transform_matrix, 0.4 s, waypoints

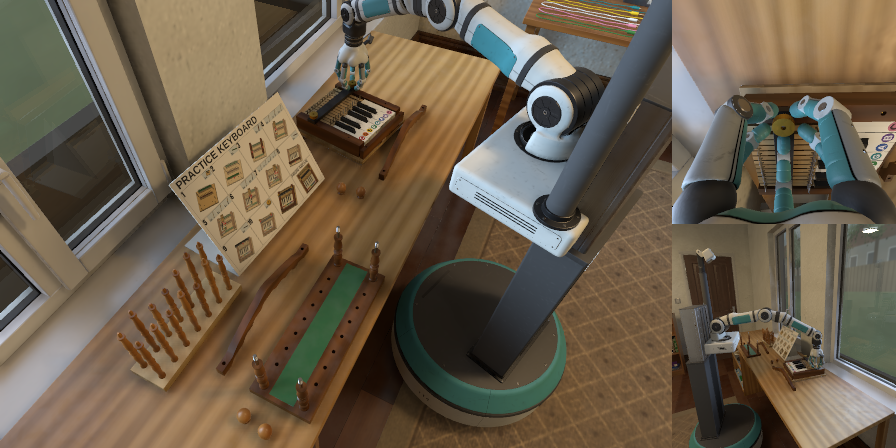R 774 -123 93, 0 0 -100, -68 73 0, 36, tips 0 -25 146, 24 -8 146, 15 22 147, -15 21 147, -25 -8 147. Base. Camera -159 909 1017, 44 -45 -77, -71 -70 0
matrix: -0.730 -0.684 0.004 0.774 -0.684 0.730 -0.003 -0.123 -0.001 -0.005 -1.000 0.093; gripper: 0.036; thumb: 0.000 -0.025 0.146; index: 0.024 -0.008 0.146; middle: 0.015 0.022 0.147; ring: -0.015 0.021 0.147; little: -0.025 -0.008 0.147
base: 0.000 0.000 0.000

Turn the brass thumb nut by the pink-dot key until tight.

matrix: -0.470 -0.883 0.001 0.774 -0.883 0.470 -0.002 -0.123 0.002 -0.002 -1.000 0.093; gripper: 0.010; thumb: 0.000 -0.019 0.146; index: 0.017 -0.005 0.147; middle: 0.011 0.015 0.147; ring: -0.011 0.014 0.147; little: -0.016 -0.005 0.147
